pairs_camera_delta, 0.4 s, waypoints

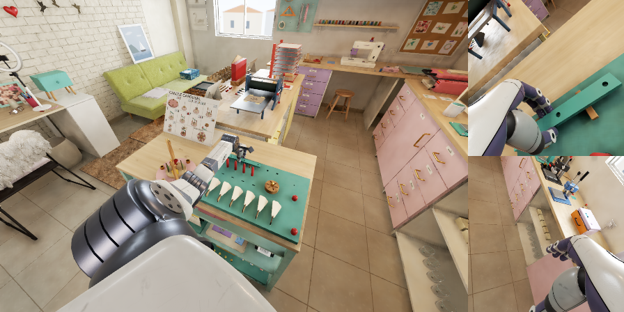R 446 151 276, 0 74 67, 93 -25 28, 96, tips 15 -12 123, 21 106 124, 4 106 125, -13 107 122, -28 104 102. L 40 18 994, 0 74 67, -44 60 -66, 19, tips 15 -31 124, 23 -65 125, 6 -65 125, -9 -40 61, -21 -39 55. Head 51 42. Camera 719, 0 -74 -67

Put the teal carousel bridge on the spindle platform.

L: position x=-5 y=-17 z=-16 grip=-15 thumb thumb_x=+1 thumb_y=-13 thumb_z=-4 index index_x=-1 index_y=+7 index_z=-2 middle middle_x=+0 middle_y=+7 middle_z=-2 ring ring_x=+0 ring_y=+0 ring_z=-3 little little_x=+0 little_y=-1 little_z=-3
